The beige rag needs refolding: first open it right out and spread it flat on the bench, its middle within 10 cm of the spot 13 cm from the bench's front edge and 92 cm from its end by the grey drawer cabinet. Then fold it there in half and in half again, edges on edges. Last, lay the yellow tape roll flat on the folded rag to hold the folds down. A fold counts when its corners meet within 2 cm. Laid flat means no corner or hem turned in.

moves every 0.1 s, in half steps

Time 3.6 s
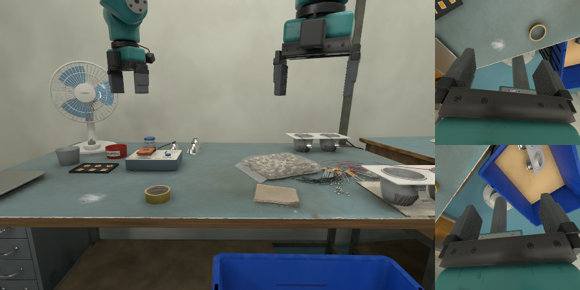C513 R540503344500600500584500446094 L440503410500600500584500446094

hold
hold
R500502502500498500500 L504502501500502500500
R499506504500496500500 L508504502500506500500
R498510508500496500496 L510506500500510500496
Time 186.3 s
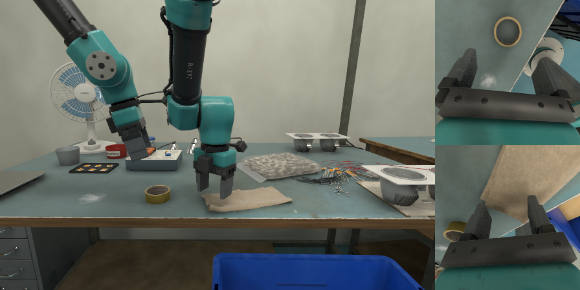C513 R499564381498600500583502444056 L455539384525597506521500402090

R510496492501466504490
R513498488501466504500
R513498486501466504490
R513498484501466504500
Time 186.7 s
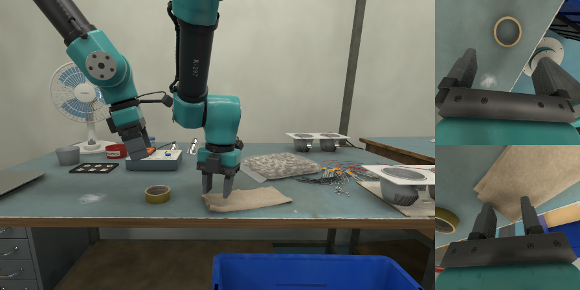C513 R502563379495600501594505467037 L455539384525597506521500402090

R513496484501468504490
R513498484499468504500
R513500484499466504490
R511500488501466504500
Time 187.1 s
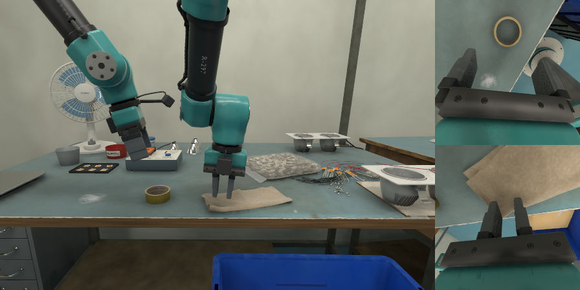C513 R504563375492600499599508492018 L455539384525597506521500402090

R508498489501468504496
R506502491502472502500
R505506493502480502500
R503512495500486502500
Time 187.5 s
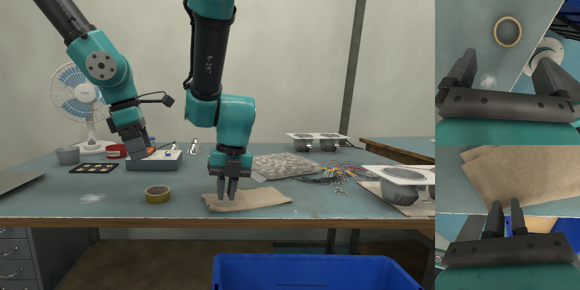C513 R506563373489599499599511513014 L455539384525597506521500402090

R503518495500490502500
R501520496500492500500
R501522496500494500500
R498518498500496500500
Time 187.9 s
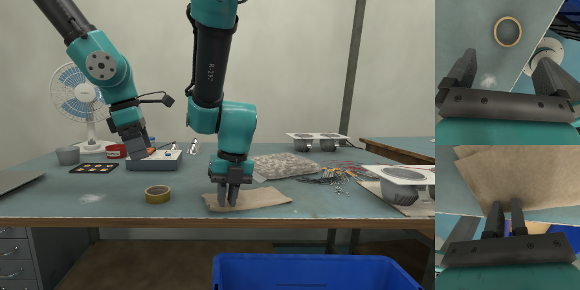C513 R506567372489599498597511520014 L455539384525597506521500402090

R500514498
R500510498500498500500
R500506498500498500506
R496504497500498498500
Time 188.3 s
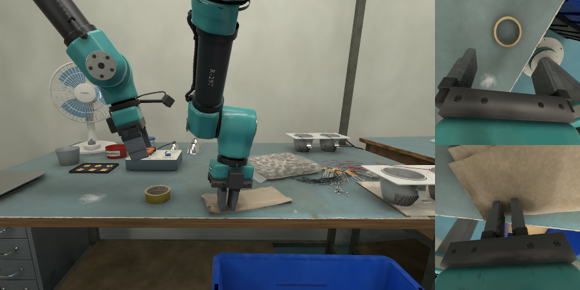C513 R506569372489599498597511521017 L455539384525597506521500402090

R494504499501500496509
R494504499501500494500
R494504499501500494506
R492504498501500496500
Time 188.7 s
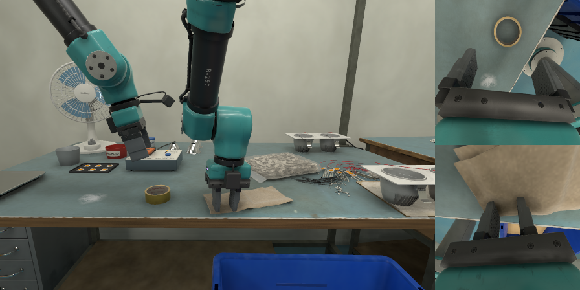C513 R505569372493600498597508522030 L455539384525597506521500402090

R492504498501500496506
R490504498501500496500
R492504498501500496504
R494504499
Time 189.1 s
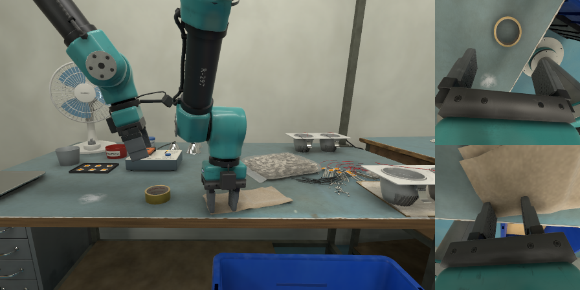C513 R504569371496600499597504522042 L455539384525597506521500402090

R495504497500502498500
R496504497501502496500
R498504500501500496500
hold
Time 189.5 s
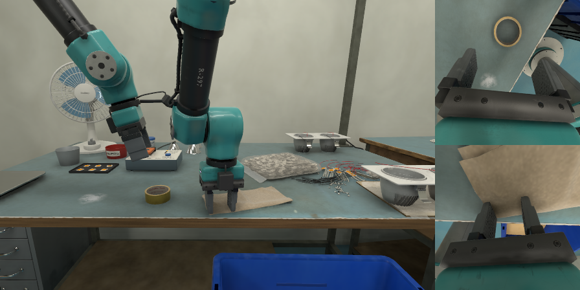C513 R503569371499600500598501522042 L455539384525597506521500402090

hold
R500500500
R500496500
R500486500
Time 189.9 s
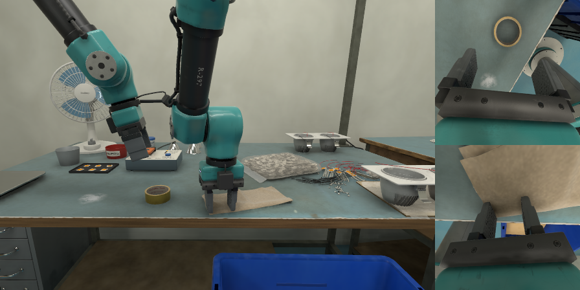C513 R503569371499600500598501522042 L455539384525597506521500402090

R502478500
R504476501
R509478504
R518478510500498502500
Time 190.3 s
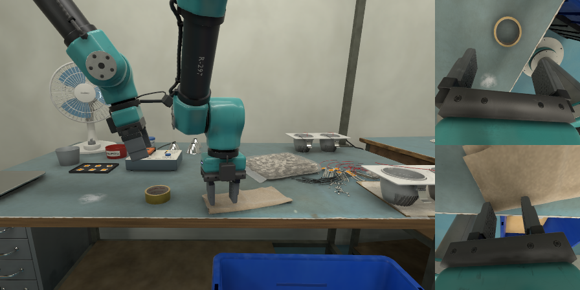C513 R505564372499600500598501522042 L455539384525597506521500402090

R529480516
R539482520500498502500
R544486523
R548490526500498502500
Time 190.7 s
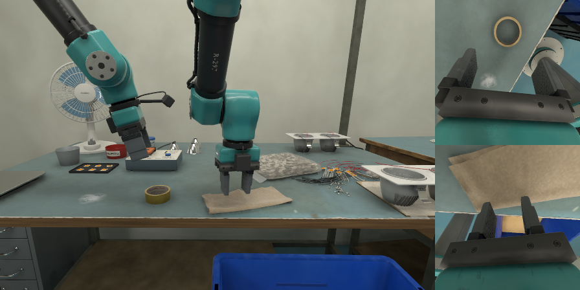C513 R513560376497600500597503523042 L455539384525597506521500402090

R546492525498498502506
R546496524
R542500523500498502500
R541502520
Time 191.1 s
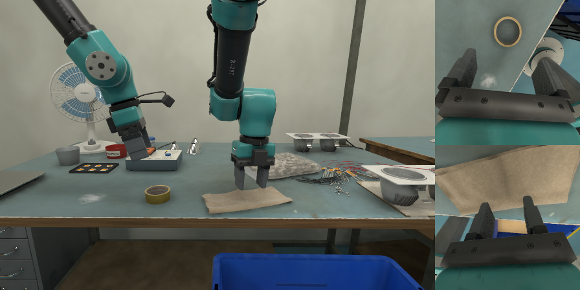C513 R523559382496600499597504525048 L455539384525597506521500402090

R543502521
R541502520500498502500
R543502521
R543504519
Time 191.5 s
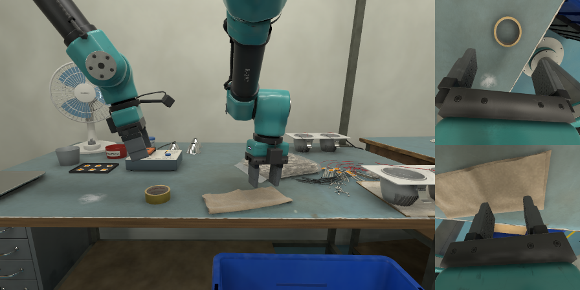C513 R532560386495600498596506526048 L455539384525597506521500402090

R541504520500500500500
R537506518500498502500
R536506515
R530504512
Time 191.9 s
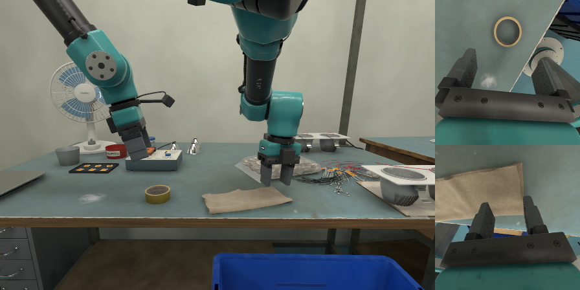C513 R541561390493600498596507526048 L455539384525597506521500402090

R520504510
R513504507
R509502504
hold
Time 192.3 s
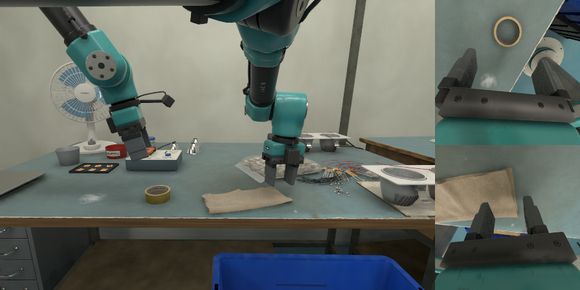C513 R543561391494600498596507526048 L455539384525597506521500402090

hold
hold
R500504500
R498508500
R498514498
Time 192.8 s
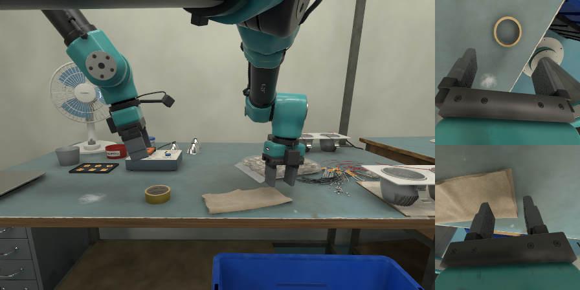C513 R543562391494600498596507526048 L455539384525597506521500402090

R498518498500500498500
R500522498
R498522500500500498500
R500522500500500498500
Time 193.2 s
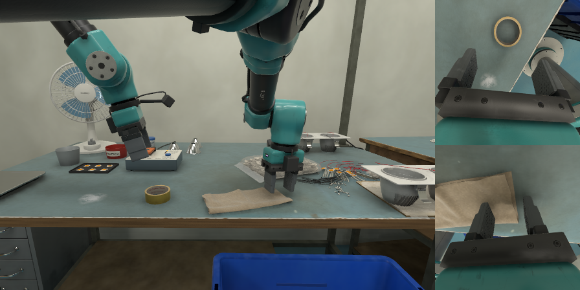C513 R543566391495600498596506526048 L455539384525597506521500402090

R498520500500500498500
R500516498500500498500
R500510500
R504504501
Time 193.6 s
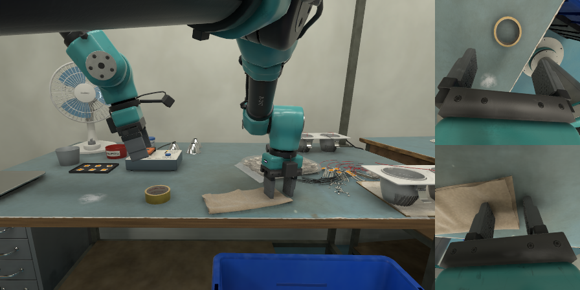C513 R543570390496600499596504526048 L455539384525597506521500402090

R506504501
R514504503
R520504504500502500500
R524504505
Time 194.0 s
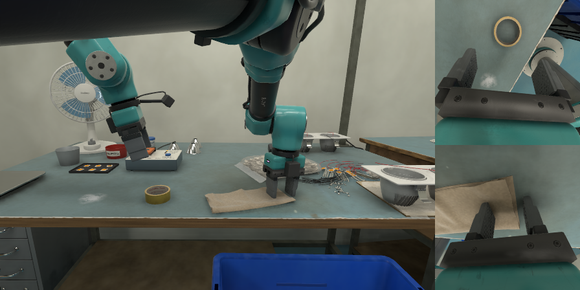C513 R545570391496600499596504526048 L455539384525597506521500402090

R527504505500502500500
R527504505500502500500
R529504506500504500500
R529504506
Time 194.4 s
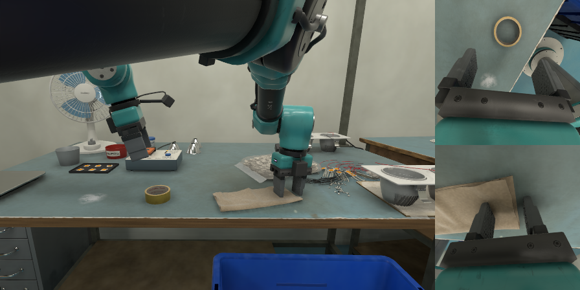C513 R551570392496600499597504524048 L455539384525597506521500402090

R529504506500502500500
R529506506500502500500
R527506505
R525504505500502500500
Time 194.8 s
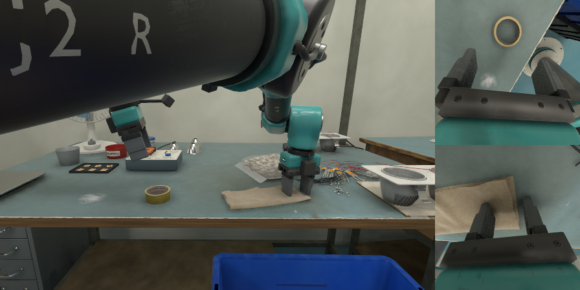C513 R556570394496600499597504523047 L455539384525597506521500402090

R522504504
R516504503500502500500
R512504502
hold
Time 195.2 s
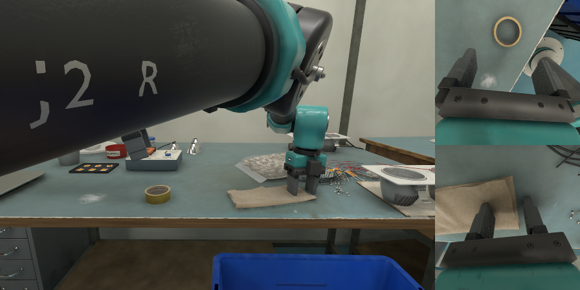C513 R560570394496600499598504522048 L455539384525597506521500402090

hold
hold
R498504500500500500496
R496504499500500502491
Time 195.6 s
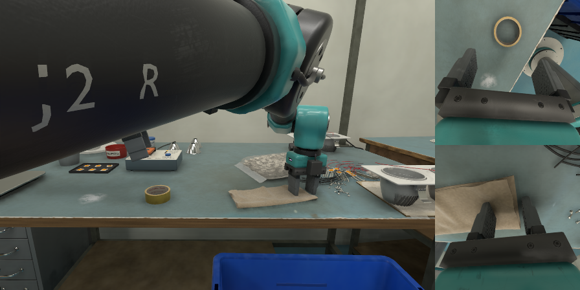C513 R561570394496600499598504521044 L455539384525597506521500402090

R492504500
R490504500500500502494
R488504500
R490504500500500502496
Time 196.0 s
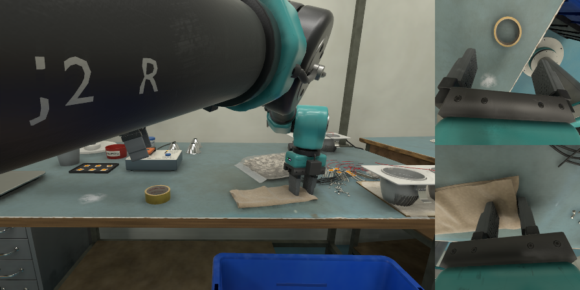C513 R559570394495600499598505521030 L455539384525597506521500402090

R490504500
R490504500499500504494
R490504500
R492504498500500502496
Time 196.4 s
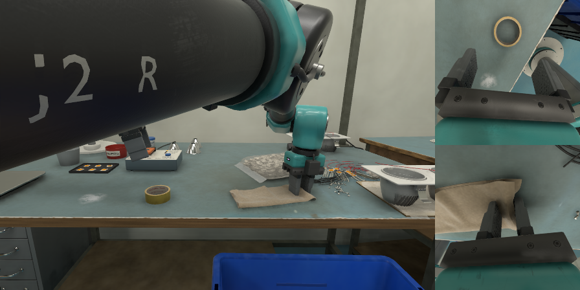C513 R559570394494600499597506521024 L455539384525597506521500402090

R490504498499500504500
R490504500
hold
R494504501500500502500
hold
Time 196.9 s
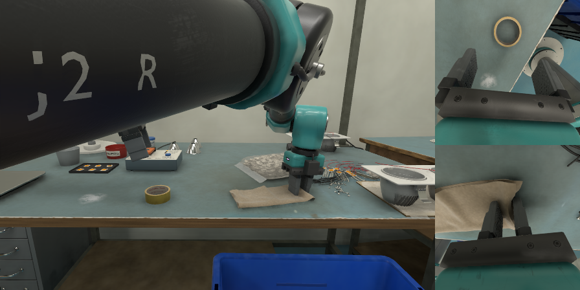C513 R558570394493600498597507521021 L455539384525597506521500402090

hold
R492504500499500504495
R490504500499500506490
R490504500
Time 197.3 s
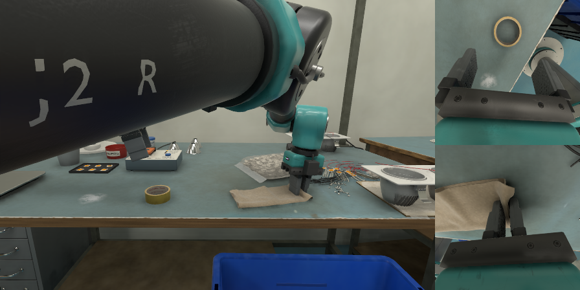C513 R557570394491600498597509521012 L455539384525597506521500402090

R490504498499500504497
hold
R492504498500500502497
R492504500
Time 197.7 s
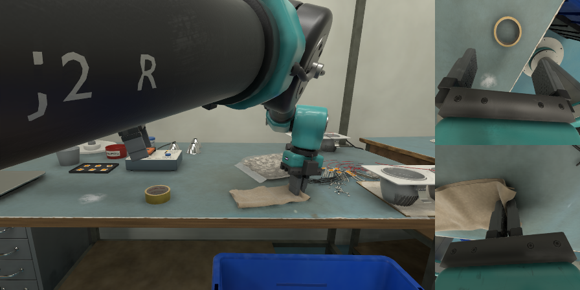C513 R556570393490599498597511521005 L455539384525597506521500402090

R492504500
hold
R496502499
R496502499500500500490
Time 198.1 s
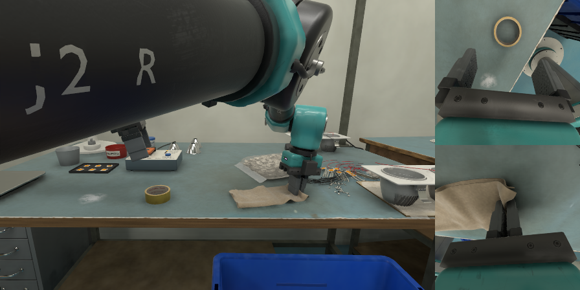C513 R555570393490599498597511521004 L455539384525597506521500402090

R496502501500500500515
R498502502500498500504
hold
hold
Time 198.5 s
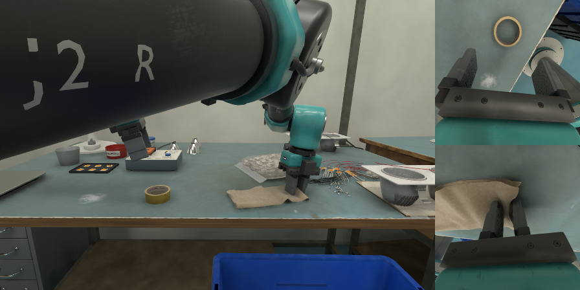C513 R555570393490599498597511522018 L455539384525597506521500402090

hold
hold
R498502500500500500497
hold
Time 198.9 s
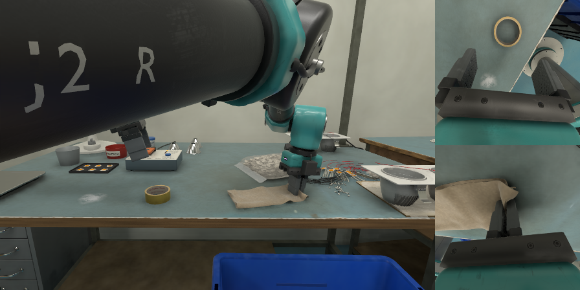C513 R555570393490599498597511522004 L455539384525597506521500402090

R498502500500500500503
hold
hold
R498498502
R498496500
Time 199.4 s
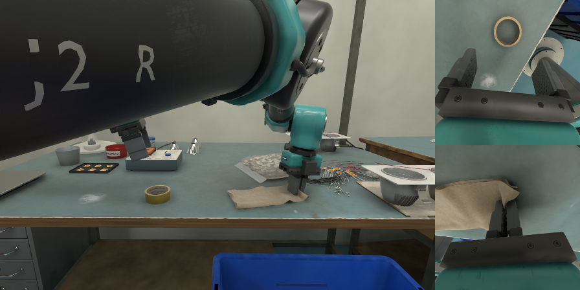C513 R555570393490599498597511522005 L455539384525597506521500402090

R498488500500500498500
R498480500501500496500
R494478501501500494500
R492480498501500494500
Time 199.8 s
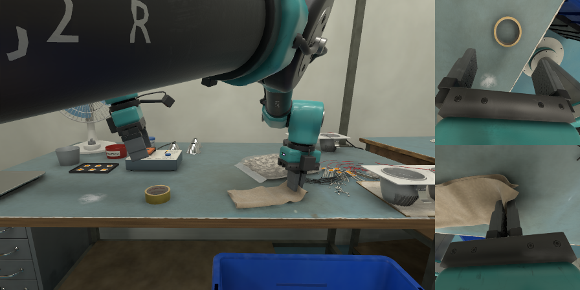C513 R554566393493600498597507522004 L455539384525597506521500402090

R492478498501500494500
R490480498501500494500
R486480497501500494500
R484484497501500494500
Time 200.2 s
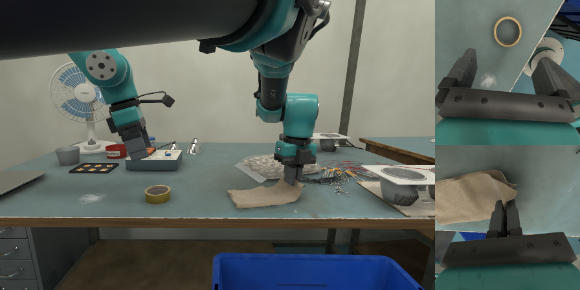C513 R552562393497600499598503522004 L455539384525597506521500402090

R484484497
R486486497501500496500
R490488498
R492494498
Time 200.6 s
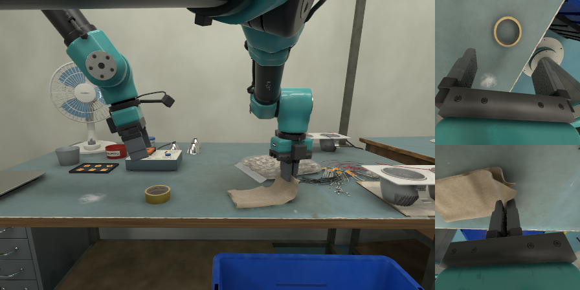C513 R549559392500600500598500522004 L455539384525597506521500402090

hold
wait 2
R500498500
R498498500500500498500
R494496499
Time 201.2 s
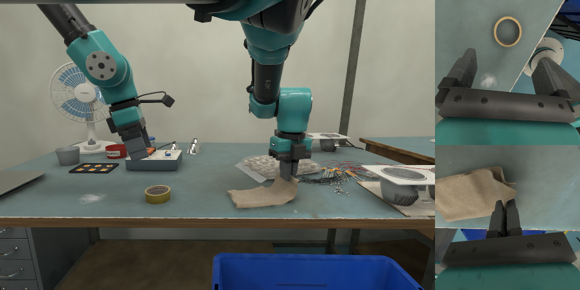C513 R549559392500600500598500522004 L455539384525597506521500402090

R490494498500500498500
R488492498501500496500
R486492497501500496500
R481492494501500496500
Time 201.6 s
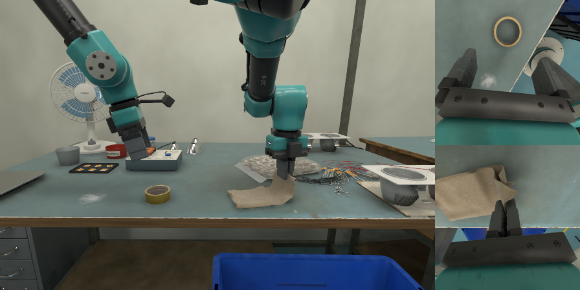C513 R547557392502600500598498522004 L455539384525597506521500402090

R479490494501500494500
R478492496502500492500
R476494495502500492500
R476494495502500490500
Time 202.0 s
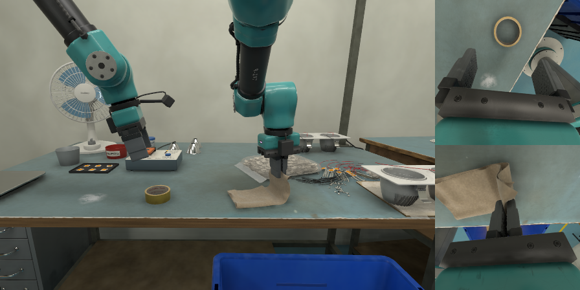C513 R541555390508600502597492522004 L455539384525597506521500402090

R476496495502500490500
R476498495502500490500
R477500493502500490500
R475504493502500488500
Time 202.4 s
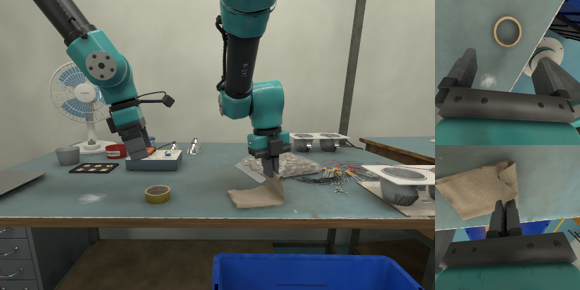C513 R536555389516599503596484521004 L455539384525597506521500402090

R477506493502500488500
R476506495502500488500
R476508495504500489500
R479510494504500489500
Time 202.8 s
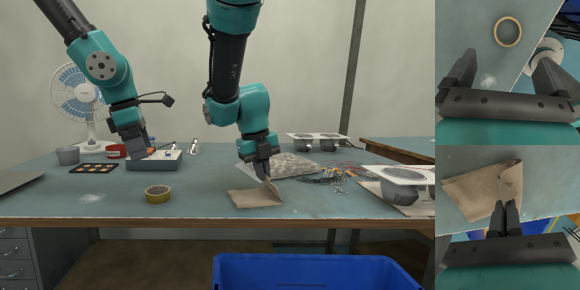C513 R531556388525597505594475521004 L455539384525597506521500402090

R479512494502500490500
R478514496502500490500
R481516494502500490500
R487516495502500492500
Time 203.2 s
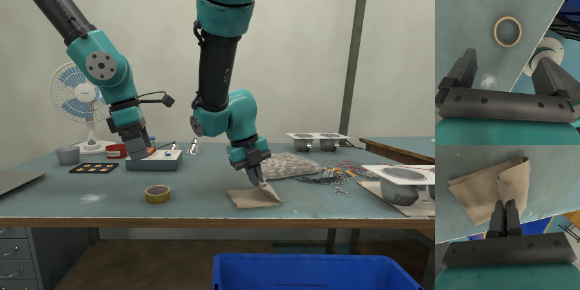C513 R527559387532594507592467520004 L455539384525597506521500402090

R488514498501500494500
R492512498501500494500
R494510499
R496508499500500498500
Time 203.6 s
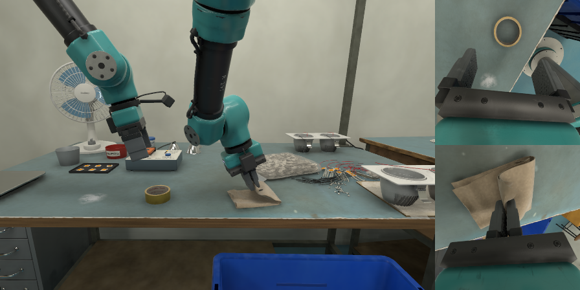C513 R525562386536593508591464520004 L455539384525597506521500402090

R498504500
hold
hold
R498500500500500498500
